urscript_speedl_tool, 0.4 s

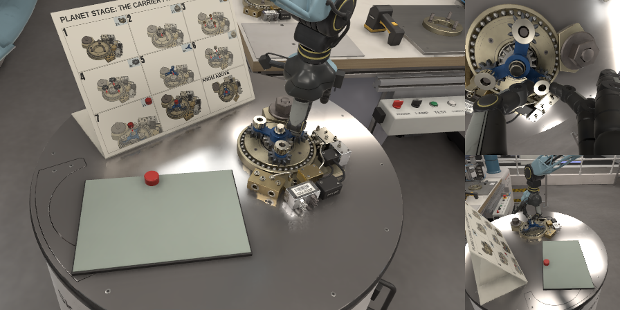R 187 509 684, 8 98 16, 38 -18 91, 23, tips 0 -26 175, 30 103 173, 0 21 177, -30 94 177. Base. Camera 584, 5 67 74, 100 -7 0

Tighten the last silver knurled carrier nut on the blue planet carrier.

speedl(in_tool([-0.002, 0.000, -0.005, 0.00, 0.01, -0.03]), a=5)
rq_move(216)
set_thumb([0.000, -0.045, 0.015])
set_index([0.000, -0.008, 0.007])
set_middle([0.000, 0.067, 0.030])
set_ring([0.000, 0.000, 0.000])
set_base([0.000, 0.000, 0.000])
